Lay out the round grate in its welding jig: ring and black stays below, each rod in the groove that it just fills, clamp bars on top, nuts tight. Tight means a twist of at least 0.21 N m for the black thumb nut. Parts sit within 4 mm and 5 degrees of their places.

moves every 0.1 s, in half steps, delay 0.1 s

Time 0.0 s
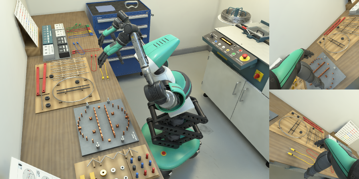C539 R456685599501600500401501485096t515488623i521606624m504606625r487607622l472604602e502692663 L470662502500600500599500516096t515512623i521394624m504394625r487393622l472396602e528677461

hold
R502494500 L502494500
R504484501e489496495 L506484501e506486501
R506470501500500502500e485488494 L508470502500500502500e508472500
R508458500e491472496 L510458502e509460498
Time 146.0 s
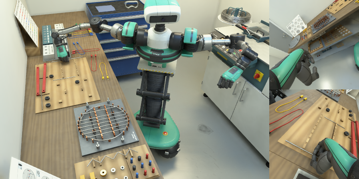C539 R367740637511593534532529410000t518538605i519553608m507544572r490540565l479539558e430669651 L629695494500600500586500551005t518468606i518439608m506456574r490459566l478461559e671666582

Ri501496498m500500497r500500497l500500498
Rm500500497l500500498
Rm500500497r500500497l500500498
Rm500500497r500500497l500501498
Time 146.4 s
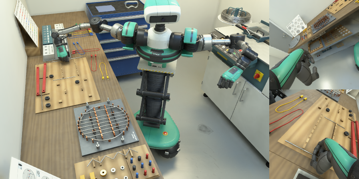C539 R367740637511593534532529410000t518538606i519553608m507544568r491540561l479539555e430669651 L629695494500600500586500551005t518468606i518439608m506456574r490459566l478461559e671666582

R500498502m500500497l500501498
R500484502
R500464500m500501498r499501498l500501498
R506434491498500500500
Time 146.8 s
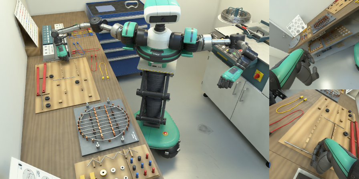C539 R367738638511593534532529410000t518538606i519553608m507544565r491540559l479540553e430669651 L629695494500600500586500551005t518468606i518439608m506456574r490459566l478461559e671666582

R513414478496500499500
R530428450496500499500m500500499r500501499l500501499
R545456422497500497500
R553480405495500497500
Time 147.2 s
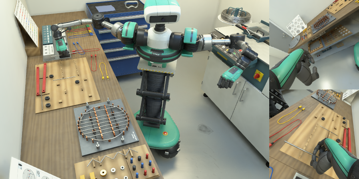C539 R373722627511594532532527409000t518538606i519553608m507545564r490542557l478542551e435663656 L629695494500600500586500551005t518468606i518439608m506456574r490459566l478461559e671666582

R554494402495502497500
R556500400495502497500
R556500400493500496500
R556498400492500498500
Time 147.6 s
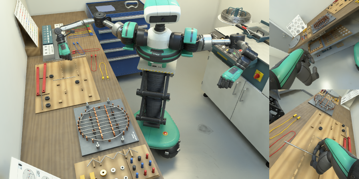C539 R385722606513595529533523408000t518538606i519553608m507545564r490542557l478542551e436662658 L629695494500600500586500551005t518468606i518439608m506456574r490459566l478461559e671666582

R556498398492500498500
R558500401
R556500400495500497500
R556500400493502496500
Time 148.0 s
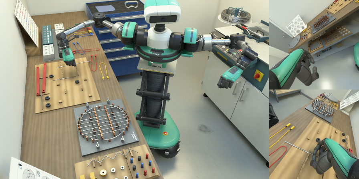C539 R395722588513596526533520408000t518538606i519553608m507545564r490542557l478542551e435662657 L629695494500600500586500551005t518468606i518439608m506456574r490459566l478461559e671666582

R556498400492502498500
R556498402494500499500
R556500402494500499500
R556500400492500498500
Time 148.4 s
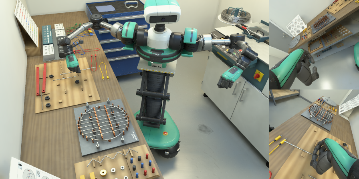C539 R409722563515596522533516407000t518538606i519553608m507545564r490542557l478542551e429664648 L629695494500600500586500551005t518468606i518439608m506456574r490459566l478461559e671666582

R556498402492500498500
R556498402495500497500
R556498402494500499500
R556500402494500499500
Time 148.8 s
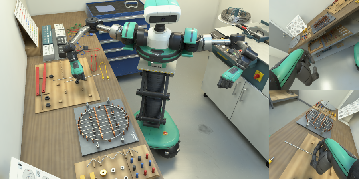C539 R421722542517597518533512406000t518538606i519553608m507545564r490542557l478542551e422666636 L629695494500600500586500551005t518468606i518439608m506456574r490459566l478461559e671666582

R556498402494500499500
R554498402494502499500
R554498402492502498500
R556498402492500498500
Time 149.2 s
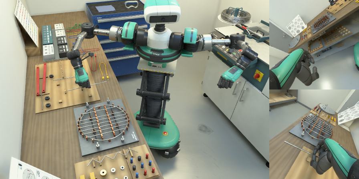C539 R431722523518597515533508406000t518538606i519553608m507545564r490542557l478542551e418669624 L629695494500600500586500551005t518468606i518439608m506456574r490459566l478461559e671666582

R556500402494500499500
R554502402494500499500
R554504402494500499500
R550516407494502501500e511518416
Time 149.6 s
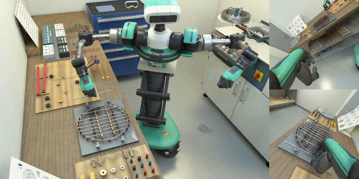C539 R443722502520597511534504406000t518538606i519553608m507545564r490542557l478542551e416675605 L629695494500600500586500551005t518468606i518439608m506456574r490459566l478461559e671666582

R546530416494502501500e515516427
R533534438494500501500e514512442
R522532460496500499500e511512463
R509522478
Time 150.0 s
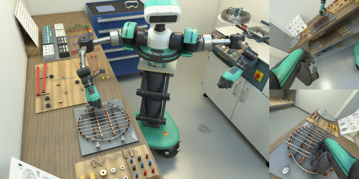C539 R453729485521598508533501406000t518538606i519553608m507545564r490542557l478542551e420679586 L629695494500600500586500551005t518468606i518439608m506456574r490459566l478461559e671667582

R505514487
R504508493
R503504497
R500502498
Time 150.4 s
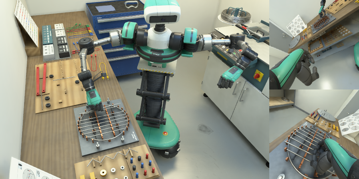C539 R454731483521598508533500406000t518538606i519553608m507545564r490542557l478542551e421680584 L629695494500600500586500551005t518468606i518439608m506456574r490459566l478461559e671667582

hold
hold
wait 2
R502508492498502500500
R505516487498504500500
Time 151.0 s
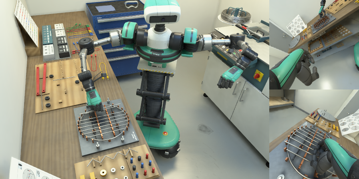C539 R454731483521598507533500406000t518538606i519553608m507545564r490542557l478542551e421680584 L629695494500600500586500551005t518468606i518439608m506456574r490459566l478461559e671667582

R505522489500504500500t501504498r500501500
R501522494500504500500
R500516500
R500510502
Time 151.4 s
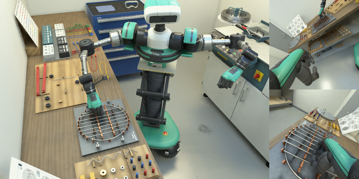C539 R455736481521598507530500405000t518538606i519553608m507545564r490542557l478542551e421682583 L629695494500600500586500551005t518468606i518439608m506456574r490459566l478461559e671667582

R500508500
R500506500t500503499i500497499
Rt500501500i500499500
Rt500499500i500501500
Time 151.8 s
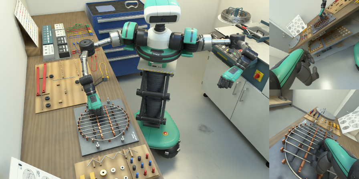C539 R455737481521598506530499405000t518538606i519552608m507545564r490543557l478542551e421682583 L629695494500600500586500551005t518468606i518439608m506456574r490459566l478461559e671667582

Ri500502500
Rt500497500i500503500
R500502500t500497500i500503500
Rt500495500i499507500m500500502r500499501l500499501
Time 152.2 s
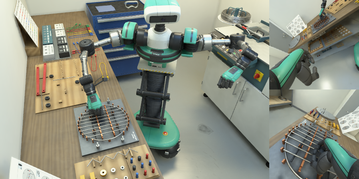C539 R455738481521598506530499405000t518536606i519554608m507544564r490543557l478542551e421682583 L629695494500600500586500551005t518468606i518439608m506456574r490459566l478461559e671667582

Rt500498500i499508500m500499505r500498503l500500503
Ri498509500m500500506r500498507l501498505
Rm499500506l500499503
Ri499503501m499500506l501497504
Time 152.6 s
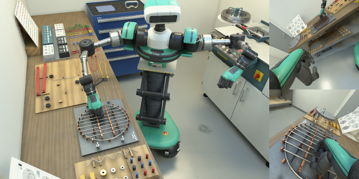C539 R455738481521598506530499405004t518533606i518561607m507544568r490541560l478541554e421682583 L629695494500600500586500551005t518468606i518439608m506456574r490459566l478461559e671667582

Rm500499504r500500502
Rt500500501m500500502r500500502l501499503
Rm500500501r500500502
Ri500500501
